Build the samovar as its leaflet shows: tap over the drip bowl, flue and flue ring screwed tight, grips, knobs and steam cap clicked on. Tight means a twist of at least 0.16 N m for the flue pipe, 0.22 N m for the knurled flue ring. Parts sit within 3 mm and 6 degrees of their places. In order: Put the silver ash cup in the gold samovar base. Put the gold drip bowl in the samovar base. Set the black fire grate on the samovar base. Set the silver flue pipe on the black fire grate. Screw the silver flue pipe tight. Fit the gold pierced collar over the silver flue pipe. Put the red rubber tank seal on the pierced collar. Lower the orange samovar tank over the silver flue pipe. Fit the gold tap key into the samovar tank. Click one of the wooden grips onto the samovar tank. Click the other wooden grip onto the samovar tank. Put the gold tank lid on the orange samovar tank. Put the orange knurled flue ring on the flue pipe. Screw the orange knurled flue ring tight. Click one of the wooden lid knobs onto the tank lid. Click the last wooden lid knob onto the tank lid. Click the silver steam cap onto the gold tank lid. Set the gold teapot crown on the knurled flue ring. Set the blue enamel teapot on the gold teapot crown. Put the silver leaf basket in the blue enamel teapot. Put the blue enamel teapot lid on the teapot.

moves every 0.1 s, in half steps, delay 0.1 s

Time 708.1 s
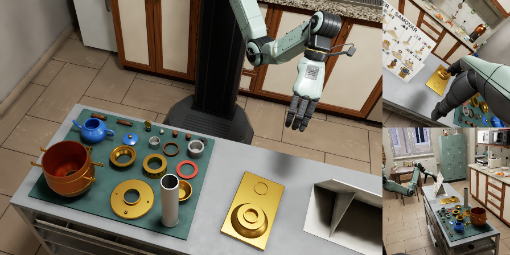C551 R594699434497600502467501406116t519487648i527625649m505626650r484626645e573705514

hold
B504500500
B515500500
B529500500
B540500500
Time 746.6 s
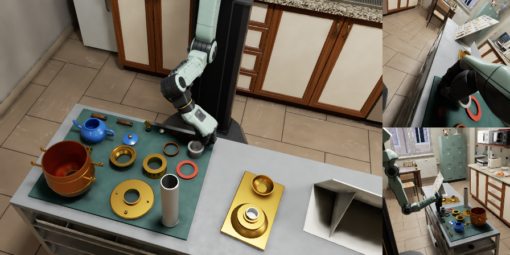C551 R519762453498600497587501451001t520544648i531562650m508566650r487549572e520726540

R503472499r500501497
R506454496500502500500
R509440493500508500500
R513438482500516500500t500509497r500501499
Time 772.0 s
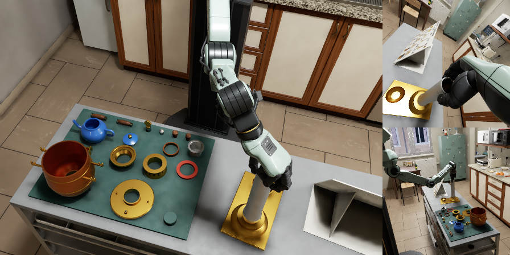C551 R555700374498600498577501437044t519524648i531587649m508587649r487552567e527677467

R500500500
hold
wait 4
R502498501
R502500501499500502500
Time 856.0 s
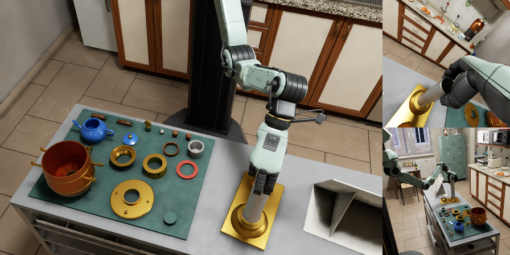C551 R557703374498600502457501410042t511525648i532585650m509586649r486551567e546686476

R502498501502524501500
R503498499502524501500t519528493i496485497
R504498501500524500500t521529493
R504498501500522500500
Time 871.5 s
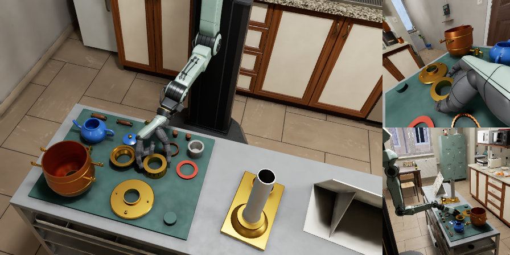C551 R477760424519570431403501474052t519507649i519603650m508553588r487549578e526727555

Rt502516499i502484499m500500496r500500496
Rt501516498i501484498m500500496r500500497
Rm500500496r500500497
Rt502517498i501484498m500500496r500501497
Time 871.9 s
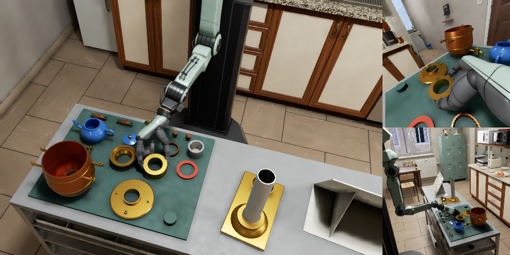C551 R477760424519570431403501474043t519513649i520597650m508552583r487548574e526727555

Rm500500496r500501497
Rt502516499m500500496r500501497
R501492503
R501482503m500501498r499501498
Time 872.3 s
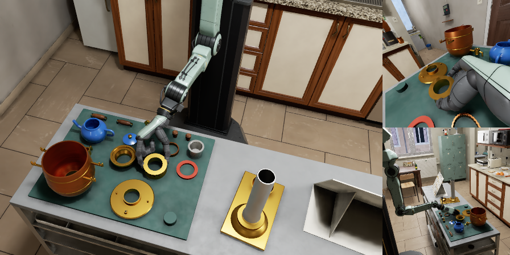C551 R477760424519570431403501474042t519514648i519597650m508553578r487549570e526727555

R502474501
R502468501
R499462502m500501499r500501499
R499462502
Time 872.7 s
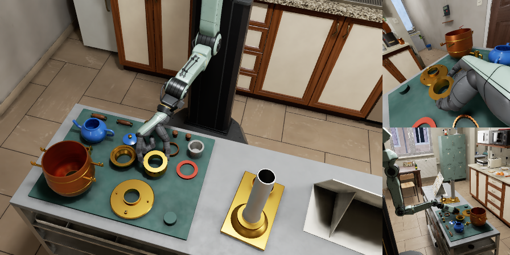C551 R477754424519570431403501474043t518513648i519596650m508554576r486550568e526727555

R499472502
R501484503
hold
R500498500
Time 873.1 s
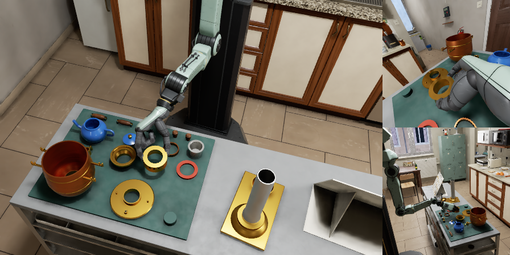C551 R477749424519570431403501474043t518513648i519596650m508554576r486551567e526727555

hold
hold
R508488497496500499500
R516474491492500499500
R523458490488500498500
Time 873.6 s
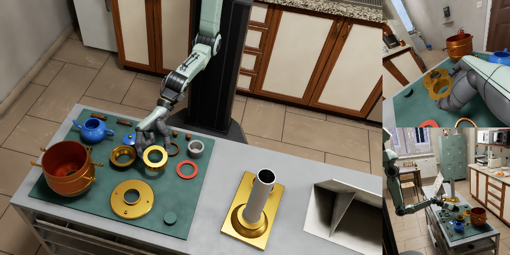C551 R478748424519569430403501474043t518513648i519596650m508554576r486551567e526727555

R530446488486500497500
R532444484486500497500
R533448480486500497500
R536452477
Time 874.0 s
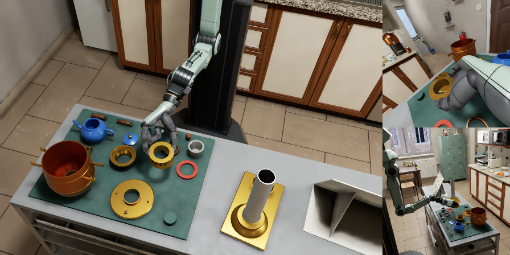C551 R484737421520562424403500475043t518513648i519596650m508554576r486551567e526727555

R542456475
R544456474498498499500
R545456476
R545454476
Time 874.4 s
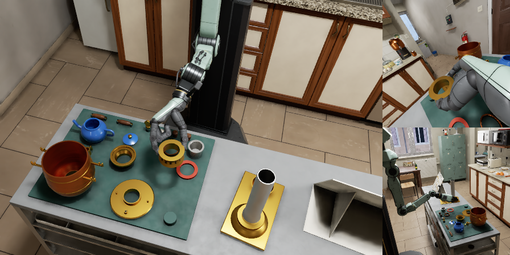C551 R494726414521558421403500475043t518513648i519596650m508554576r486551567e525727549

R543452476
R543452476
R542452475
R544452474
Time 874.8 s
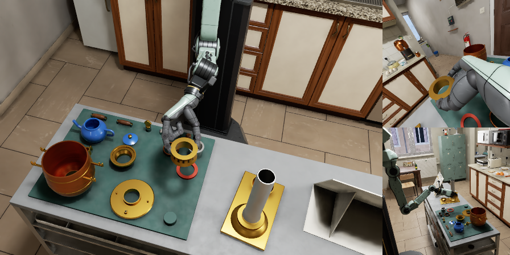C551 R503717410521558421403500475043t518513648i519596650m508554576r486551567e525726543

R545452472
R547456473
R548458475
R548458475
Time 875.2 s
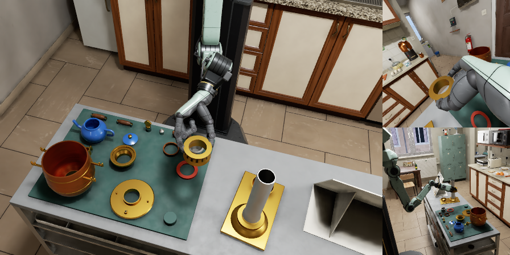C551 R514706403521558421403500474043t518513648i519596650m508554576r486551567e527724529

R546456475
R546456475
R547458473
R548462469
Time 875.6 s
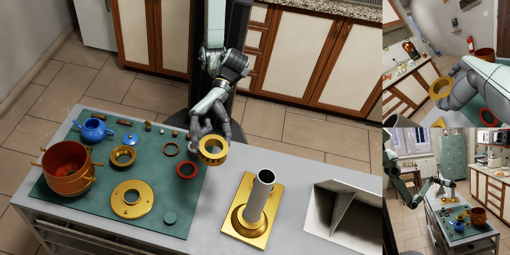C551 R525696397521558421403500474043t518513648i519596650m508554576r486551567e531720519

R549468465
R554472465
R556476466
R553478467
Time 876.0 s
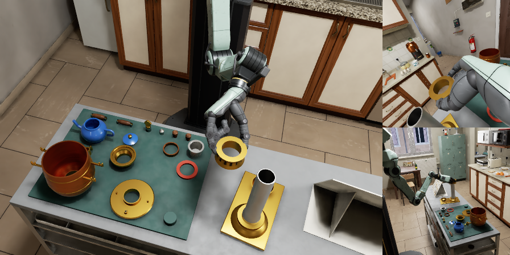C551 R536690389521558421403500474043t518513648i519596650m508554576r486551567e537715508

R549478465
R551484466
R554490469
R556494470
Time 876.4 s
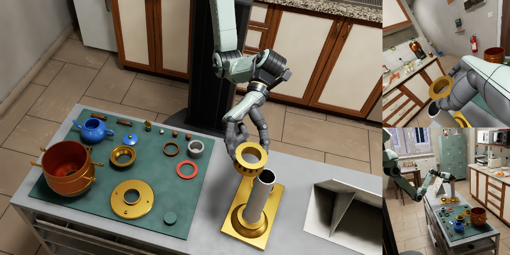C551 R548686381521558421403500474043t518513648i519596650m508554576r486551567e544710501

R554498471
R532510484
R510516497
R497512503
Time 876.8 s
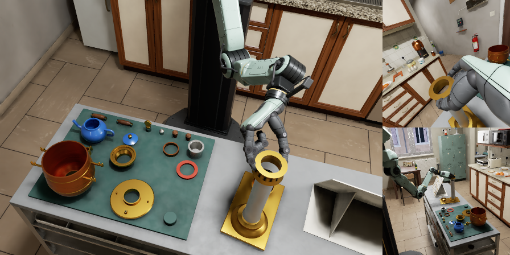C551 R557687376521558421403500474043t518513648i519596650m508554576r486551567e547708499

R497504503
R499502502
R500502500
R500502500
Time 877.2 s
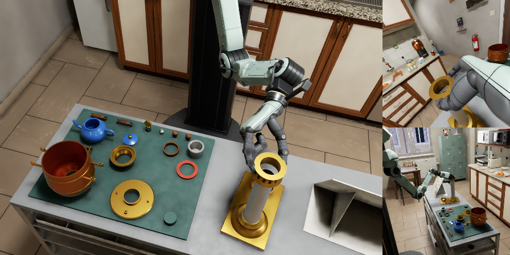C551 R557689376521558421403500474043t518513648i519596650m508554576r486551567e547708499

R499502502
hold
R499500502
hold
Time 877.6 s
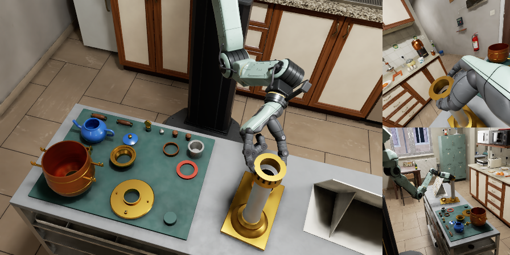C551 R557689376521558421403500474043t518513648i519596650m508554576r486551567e547708500

hold
hold
R499502502498500499500
R499506502496500499500
R501510503496500500500
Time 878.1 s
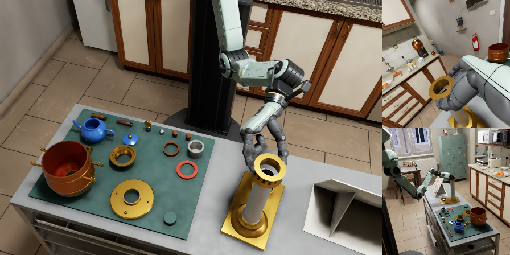C551 R557690376521557421403500474043t518513648i519596650m508554576r486551567e546709501

R502512501496500500500
R500514500
R497514501
R497514501
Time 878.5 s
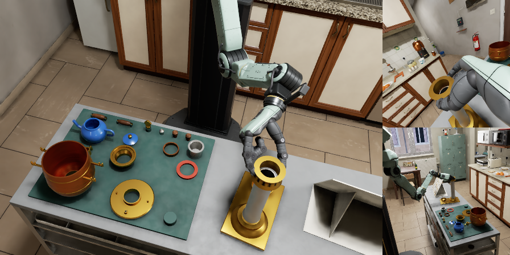C551 R557693376521556420403499474043t518513648i519596650m508554576r486551567e546710502

R499512502
R499512502
R502512501
R499512502
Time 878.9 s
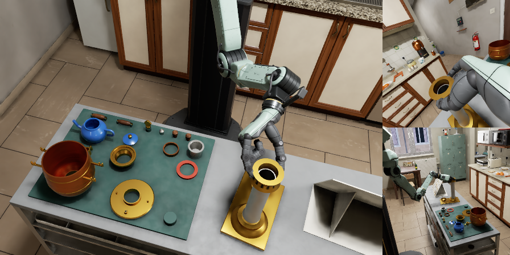C551 R557696376521556420403499474043t518513648i519596650m508554576r486551567e545711504

R499514502
R501514503
R501514503
R501512503
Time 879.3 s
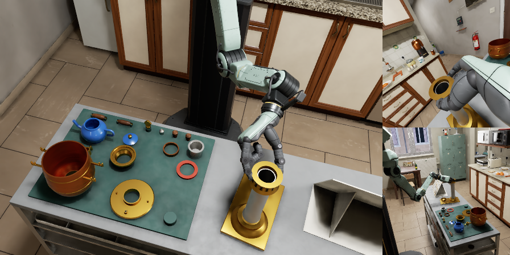C551 R557699376521556420403499474043t518513648i519596650m508554576r486551567e545712505

R499512502
R499510502
R499506502
hold
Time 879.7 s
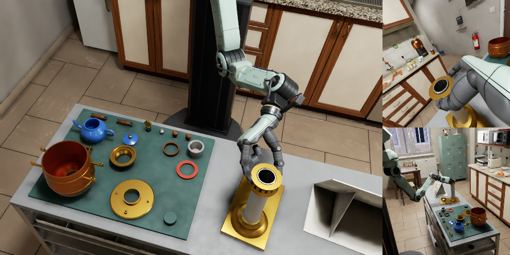C551 R557702377521556420403499474043t518513648i519596650m508554576r486551567e545713506

hold
hold
R500508500
R499518502
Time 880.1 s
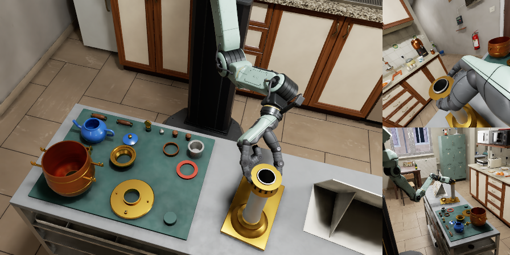C551 R557703377521556420403499474043t518513648i519596650m508554576r486551567e544713506

R499528502
R500534500
R501540498
R500542500
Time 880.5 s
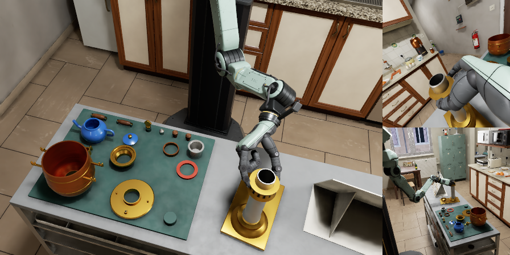C551 R557710376521556420403499474043t518513649i519596650m508554576r486551567e544714508

R497542501
R497542501
R500540500
R503538499
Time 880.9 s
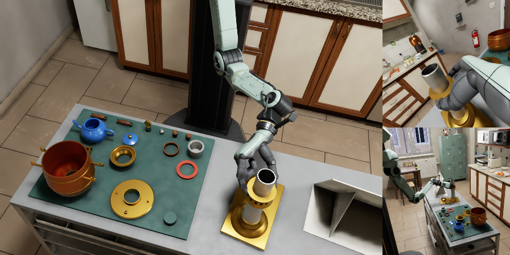C551 R557721376521556420403499474043t518513649i519596650m508554576r486551567e543716511

R503540499
R500542500
R497542501
R497542501
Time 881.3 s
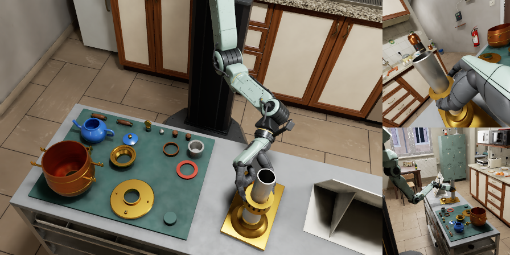C551 R557730376521556420403499474043t518513648i519596650m508554576r486551567e542717512

R497542501
R499540502
R501540503
R502542501
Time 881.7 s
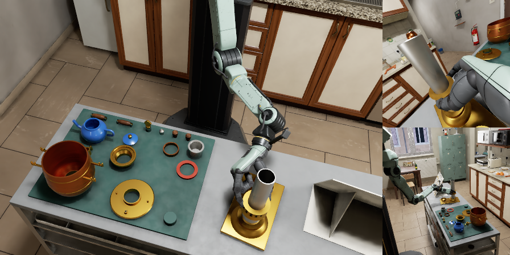C551 R557740376521555420403499474043t518513648i519596650m508554576r486551567e542717513

R500542500
R500538500
R500526500t501516499
R500514500
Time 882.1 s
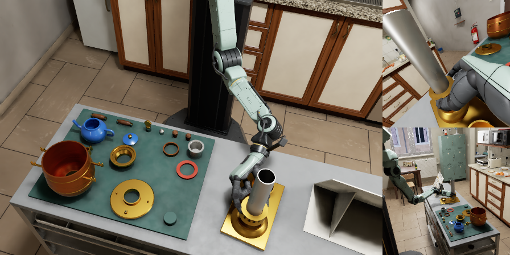C551 R557748376521556420403499474043t518513648i519596650m508554576r486551567e542717513

R500506500
R499504502
R500506500
R500508500
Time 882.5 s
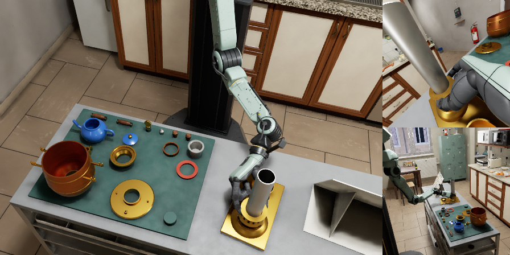C551 R557750376521556420403499474043t517513649i519596650m508554576r486551567e542717513

R500508500
R499508502
R497504501
R497504501
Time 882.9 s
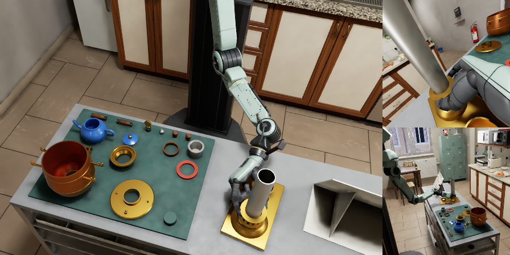C551 R557752376521556420403499474043t517513649i519596650m508554576r486551567e542717513

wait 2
R500500500t502512499i502488499
Rt501504500i501496500
Rt499500500i500501500
Rt500499500
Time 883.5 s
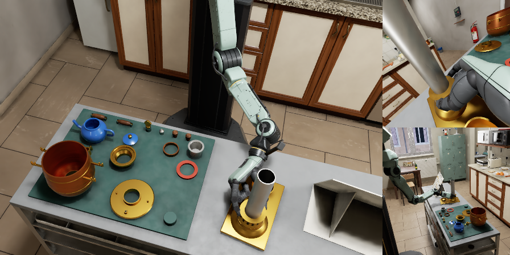C551 R557752376521556420403500474045t518512649i519598650m508554576r486551567e542717513

Rt500499500
Rt500499500i500501500
Rt500497500i500503500
Rt500493500i500508500m500499504r500499503
Rt501492500i500510500m500498508r500498507
Rt502491500i501510500m500498509r501497508
Rt502493500i501508500m500499508r500498508
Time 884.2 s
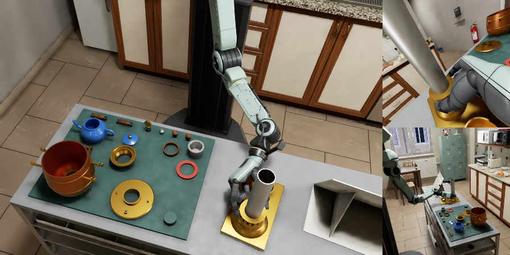C551 R557752376521555420403499474055t518505649i519606650m508553580r486550571e542717513

Rm500500506
Ri500502500r500500503
Rm500501503
R500498500m500501503r500500501
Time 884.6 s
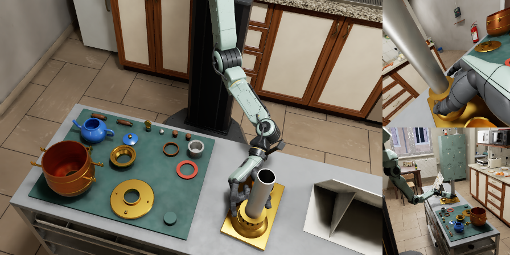C551 R557752376521556420403499474066t520498649i519614650m508552588r487548579e542717513

R499490504
R496480511
R490472526504496500500
R487470540506492500500m500500499
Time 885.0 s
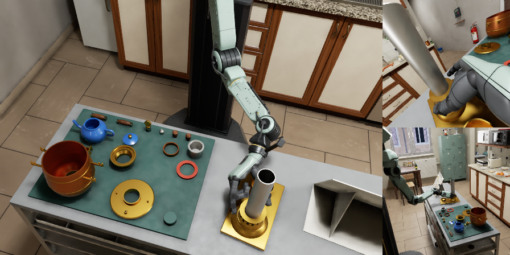C551 R556749378522556420404500474066t520498649i519614650m508553591r486548579e541718515

R485470546506490500500
R485474546508490501500
R489480534506490502500
R493486525504492501500
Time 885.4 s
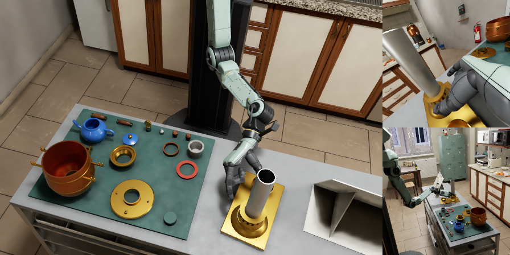C551 R553743388527561425406501467066t520498649i519614650m508553590r486548579e536722524

hold
R499498502
hold
R500500500
R497500501
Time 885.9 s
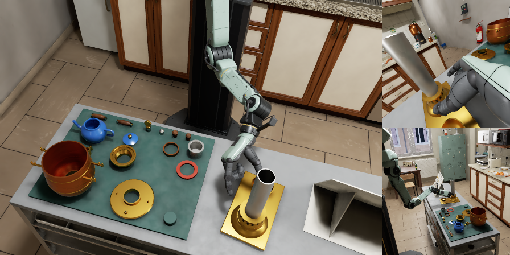C551 R553742391529562427407501464066t520498649i519614650m508553590r486548579e535723528

R488502508502494501500
R475504514503484503500
R460504521503476503500
R449504528503470503500
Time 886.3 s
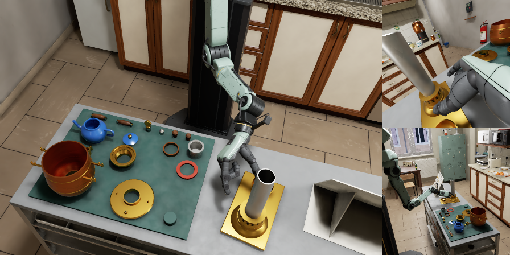C551 R549743393534563430410500457066t520498649i519614650m508553590r486548579e533724530

R448504530505468504500
R453502527505470504500
R454504525505470504500
R451506527505470504500
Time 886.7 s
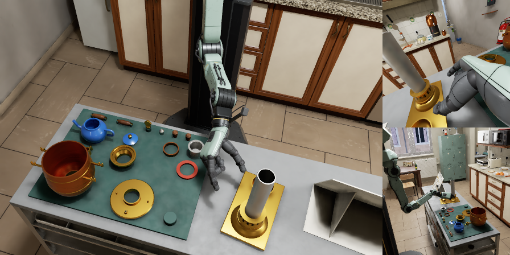C551 R537744401548567444425500434066t520498649i519614650m508553590r486548579e526726540

R449506528505470504500
R451504528503470503500
R451506528505468504500
R450504526505466504500
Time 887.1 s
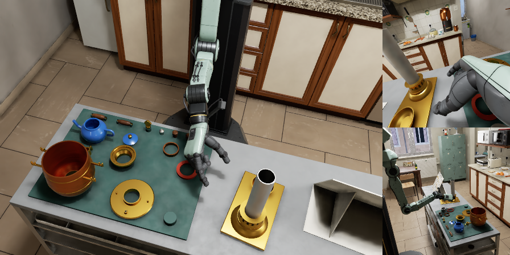C551 R528745408557570457439500421066t520498649i519614650m508553590r486548579e524726542

R453504523505466504500
R458508520502466505500
R463510518500466504500
R465510519501466503500
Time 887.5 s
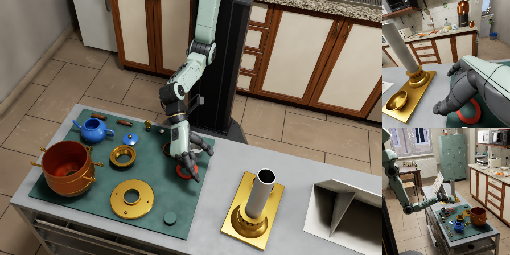C551 R518747414563573474462500408066t520498649i519614650m508553590r486548579e519725537

R467512520503466503500
R467516520502466505500
R465514519501466503500
R465512519501468503500
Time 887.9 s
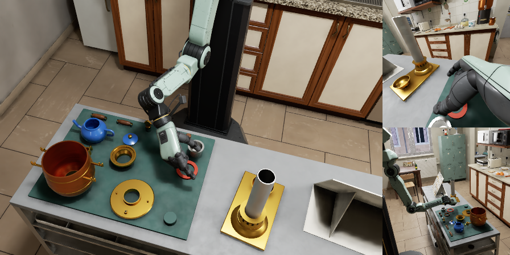C551 R509750420566575494490500400066t520498649i519614650m508553590r486548579e510722527

R468524516501474503500
R474550512501482503500
R485556507
R495544502502498501500
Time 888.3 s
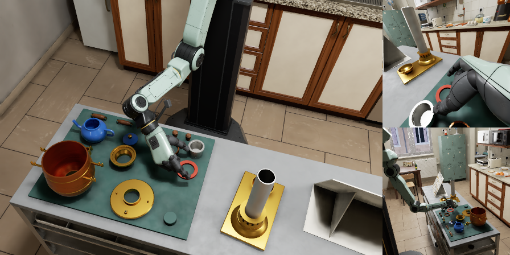C551 R503759423566575504505501400066t520498649i519614650m508553590r486548579e505720522

R499526502
R500508500499500502500
hold
hold
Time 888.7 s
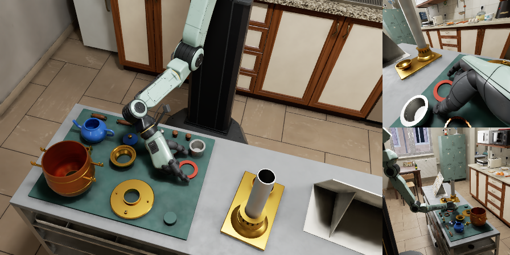C551 R503762423565575504505501400066t520498649i519614650m508553590r486548579e505720522

hold
R500502500
R501504498
R501504496
R501506496
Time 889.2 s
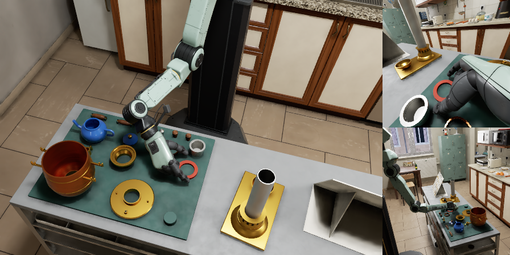C551 R503763423565576504505501400066t520498649i519614650m508553590r486548579e505720522

R501508498
R501508498
R501508498
R500510500
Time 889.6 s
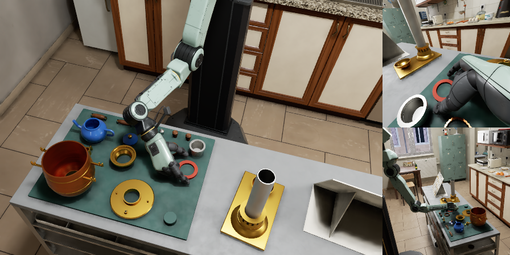C551 R503765422565576504505501400066t520498649i519614650m508553590r486548579e505719522

R500508500
R501504498
hold
hold
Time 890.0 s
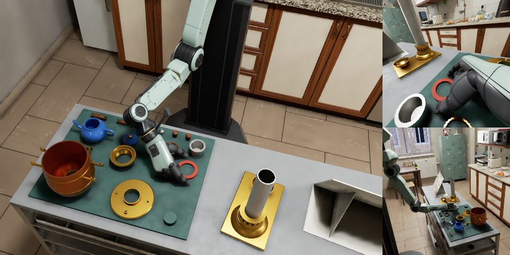C551 R503766422565576504505501400066t520498649i519614650m508553590r486548579e505719521

hold
R499502502
R499504502
R500504500
hold
Rt498500500
hold
Rt498502500i499499500
Rt499505500i500495500
hold
Rt499505500i500495500
Rt498505500i499495500
Rt498505500i499495500
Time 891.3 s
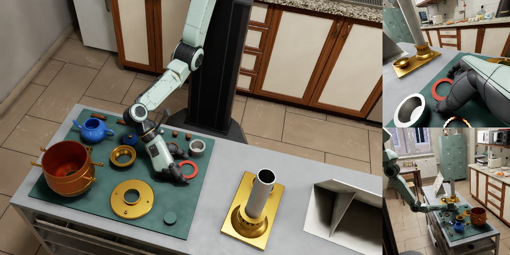C551 R503766422565576504505500400057t521504649i520607650m508553590r486548579e505719521

Rt498505500i499495500
Rt499505500i500495500
R501502503t499505500i500494500
Rt499505500i500494500
R502500501t498505500i499494500
R500496500t498505500i499494500
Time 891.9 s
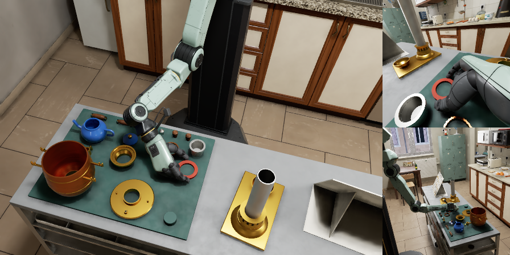C551 R503766422565576504505501400051t521508649i520602650m508553590r486548579e505719522

Rt499500500i500499500
R500496500t501504500i501496500m500500499r500501499
R500490500t501509500i501492500m500500496r500500497
R500482500t501510500i501491500r500500496
